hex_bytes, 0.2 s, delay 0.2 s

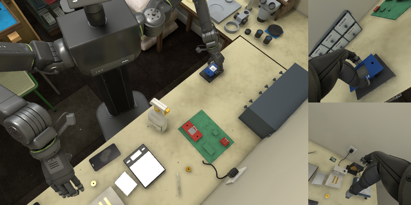R -221 621 80, 0 100 0, 44 0 -90, 81, tips 13 -10 103, 18 89 104, 3 89 105, -11 90 102, -24 88 86. L 338 1029 706, 0 100 0, -67 0 75, 49, tips 13 -8 105, 20 -69 105, 6 -69 105, -9 -35 47, -18 -35 43. Base. Camera 1903, 0 90 43, 100 0 0

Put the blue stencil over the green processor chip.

8008008008008008000008008008008008008008008008008008008008008008007F27FD8098008008009407ED7FE7F580C7F97F4800800800800800800800800800800800800
